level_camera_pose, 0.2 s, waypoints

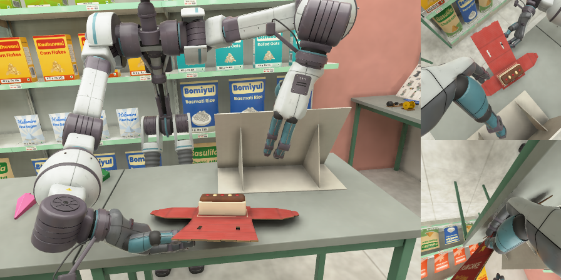R -77 394 458, 100 -3 -4, 5 76 65, 4, tips 21 46 153, 30 70 154, 6 70 154. L 152 200 620, -11 77 63, 27 -59 76, 119, tips 21 14 152, 30 -130 154, 6 -130 154. Base. Camera 463, -2 34 94, 100 6 0
R481598364600497496505576565004t500500500i500500500m500500500 L538550405489577563527441576119t500500500i500500500m500500500 B500500500

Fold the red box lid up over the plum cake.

R481598364600497496505577564005m499500501 L538549405489577562527442577119 B499500500
